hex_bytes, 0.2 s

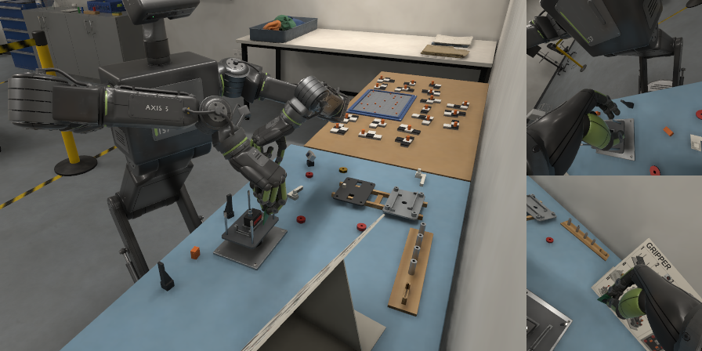R 2 469 689, 1 100 -1, 92 -2 -39, 0, tips 15 40 123, 24 50 125, 7 52 124, -10 43 56, -22 41 51. L 4 493 930, -1 100 0, 100 1 -3, 29, tips 14 -25 125, 24 -69 125, 6 -69 125, -10 -40 66, -21 -39 59. Base. Camera 673, -1 50 87, 100 2 0

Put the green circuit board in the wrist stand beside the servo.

8C071D7AB7EB80852EFFF8008008008008008008008008008008008008008008007009B48F37FA808639B08800800800800800800800800800800800800800800800800800800
